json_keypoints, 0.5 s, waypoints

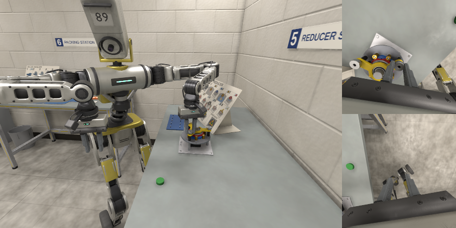R 299 -200 147, 0 0 -100, -44 -90 0, 34. L 351 211 116, 0 1 -100, -37 -93 0, 24. Base. Camera 866 -266 485, -76 54 -38, 58 82 1
{"right": {"points": [299.5, -199.8, 267.2, 311.3, -175.4, 147.2, 287.5, -224.3, 147.2]}, "left": {"points": [351.5, 210.3, 236.0, 343.0, 190.6, 115.9, 359.4, 231.4, 116.1]}, "base": [0.0, 0.0, 0.000]}

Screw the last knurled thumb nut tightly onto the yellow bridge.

{"right": {"points": [299.7, -200.0, 267.3, 311.6, -175.6, 147.3, 287.8, -224.5, 147.3]}, "left": {"points": [351.9, 209.6, 236.0, 337.0, 210.3, 116.0, 366.9, 210.4, 116.0]}, "base": [0.1, 0.0, 0.000]}
